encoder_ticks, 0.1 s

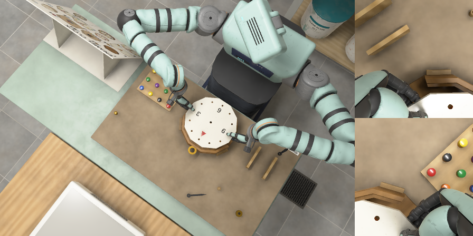R joints 96 76 -56 128 -97 93 -41, 435 -96 91, 1 84 -54, -1 -54 -84, 8, tips 13 29 105, 17 49 105, 4 49 105. L joints 121 80 -85 132 -90 74 -19, 436 90 91, 22 -81 -55, 14 -53 84, 8, tips 12 -29 105, 18 -49 105, 3 -50 105. Torso joints 124. Base. Camera 753 43 1289, -21 -13 -97, -57 82 1
3143,2911,1409,3499,941,3102,1578,8,13,29,105,17,49,105,4,49,105,3427,2955,1085,3550,1025,2894,1832,8,12,-29,105,18,-49,105,3,-50,105,124,0,0,2048

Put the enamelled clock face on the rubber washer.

3128,2907,1397,3515,916,3087,1593,7,13,29,105,18,47,105,3,48,104,3398,2957,1076,3567,998,2859,1849,6,13,-29,105,18,-48,104,3,-49,105,124,0,0,2048
